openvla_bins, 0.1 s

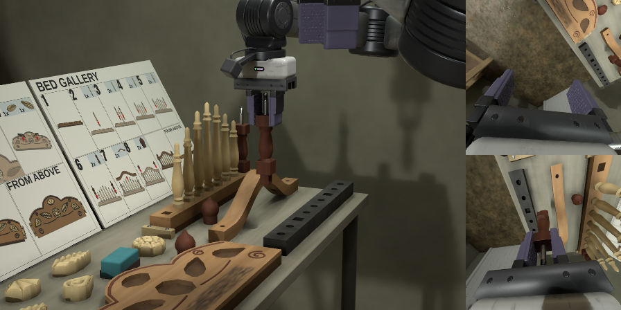R 56 -65 1250, 2 98 22, -91 -8 41, 26. L 116 -147 899, 1 98 22, -19 -22 96, 94. Base. Camera 419, -1 -98 -22

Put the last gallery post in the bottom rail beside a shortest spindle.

110 130 127 128 128 128 0 128 128 128 128 128 128 255 128 128 128
